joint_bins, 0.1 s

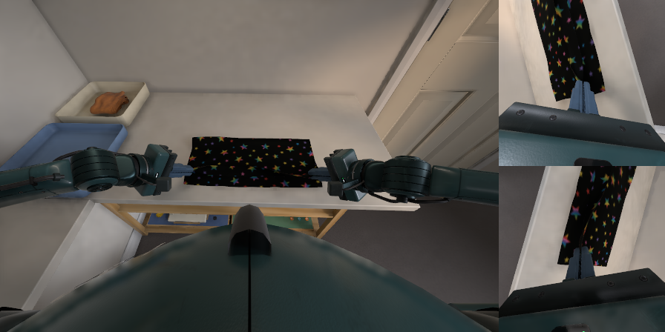R joints 78 73 -106 135 -145 37 -43, 407 -177 837, 56 44 -71, 56 44 71, 2. L joints 62 72 -86 132 44 -38 -56, 415 171 840, 53 -47 -71, -53 47 -71, 2. Torso joints 329. Base. Head 0 52. Camera 105 0 1251, 62 0 -78, 0 -100 0

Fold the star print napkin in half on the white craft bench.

126 131 128 127 126 119 125 3 128 130 127 127 131 134 122 8 128 128 128 128 128 128
